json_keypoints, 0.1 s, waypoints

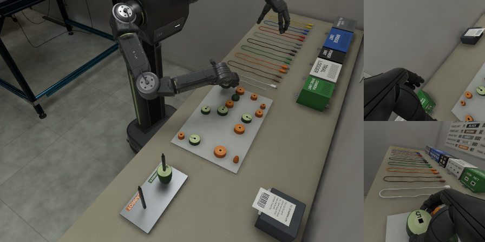R 449 61 61, -43 19 -88, 41 91 0, 45, tips 13 9 104, 19 66 105, 5 66 105, -8 34 49, -18 33 44. L 566 109 371, 0 0 -100, -100 0 0, 81, tips 13 10 103, 18 -89 104, 3 -90 105, -11 -90 102, -24 -88 86. Base. Camera 951 -752 828, -47 47 -75, 71 70 0
{"right": {"points": [500.4, 37.9, 166.8, 435.9, 31.7, 60.7, 462.6, 90.6, 60.8], "thumb": [12.8, 8.9, 104.3], "index": [19.5, 66.1, 105.4], "middle": [4.8, 66.1, 105.0], "ring": [-8.2, 34.0, 49.1], "little": [-17.6, 33.3, 44.1]}, "left": {"points": [566.0, 108.8, 490.7, 515.4, 108.8, 370.8, 616.0, 108.9, 370.6], "thumb": [12.7, 10.3, 103.3], "index": [17.7, -89.1, 104.2], "middle": [3.3, -89.6, 105.2], "ring": [-10.5, -90.1, 102.1], "little": [-23.7, -87.9, 85.7]}, "base": [0.0, 0.0, 0.000]}

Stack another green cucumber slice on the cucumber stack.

{"right": {"points": [512.2, -33.5, 225.5, 452.2, -21.0, 119.4, 481.1, 19.3, 119.4], "thumb": [13.7, 23.8, 102.4], "index": [18.9, 58.9, 104.5], "middle": [4.7, 58.5, 103.2], "ring": [-8.2, 34.6, 48.1], "little": [-17.3, 33.3, 43.8]}, "left": {"points": [565.7, 108.7, 490.7, 515.3, 108.8, 370.8, 615.9, 108.9, 370.7]}, "base": [0.3, 0.0, -0.001]}
